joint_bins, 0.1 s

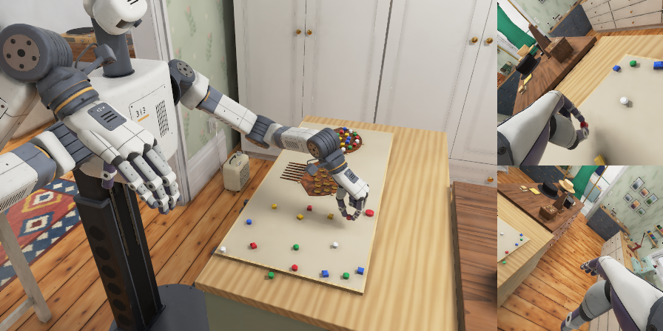R joints 121 83 -70 113 -85 103 -149, 400 -401 442, 0 0 -100, 100 0 0, 96, tips 15 -12 123, 21 106 124, 4 106 125, -13 107 122, -28 104 102. L joints 45 25 -42 88 33 -74 23, 652 137 56, 1 0 -100, -97 26 -1, 3, tips 15 -33 124, 16 -58 125, 6 -44 66, -10 -41 58, -21 -40 53. Torso joints 723. Base. Camera 738 -768 759, -34 78 -52, 92 38 -4

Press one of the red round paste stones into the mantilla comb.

128 128 128 128 128 128 128 255 128 128 128 128 128 128 128 128 128 128 128 128 128 128 128 125 139 131 133 136 131 124 0 128 128 128 128 128 128 128 128 128 128 128 128 128 128 128 128 128 128 128
